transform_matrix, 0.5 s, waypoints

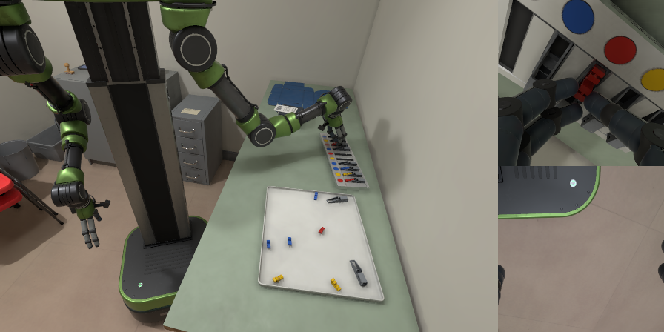R 116 -214 652, 15 3 -99, 98 9 15, 126, tips 0 -75 146, 12 74 147, -12 74 147. L 7 845 860, 18 38 -91, -95 -17 -26, 2, tips 0 11 146, 12 -11 147, -12 -5 146. Base. Camera 860 175 1476, -76 22 -62, 25 97 3
right matrix: -0.092 0.985 0.148 0.116 0.996 0.088 0.033 -0.214 0.019 0.151 -0.988 0.652; gripper: 0.126; thumb: 0.000 -0.075 0.146; index: 0.012 0.074 0.147; middle: -0.012 0.074 0.147
left matrix: 0.253 -0.951 0.176 0.007 -0.910 -0.173 0.377 0.845 -0.328 -0.256 -0.909 0.860; gripper: 0.002; thumb: 0.000 0.011 0.146; index: 0.012 -0.011 0.147; middle: -0.012 -0.005 0.146
base: 0.000 0.000 0.000

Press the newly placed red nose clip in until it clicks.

right matrix: -0.092 0.985 0.148 0.116 0.996 0.088 0.033 -0.214 0.020 0.150 -0.988 0.652
left matrix: 0.254 -0.951 0.176 0.007 -0.910 -0.173 0.377 0.845 -0.328 -0.256 -0.909 0.860; gripper: 0.014; thumb: 0.000 0.016 0.146; index: 0.012 -0.015 0.147; middle: -0.012 -0.015 0.147
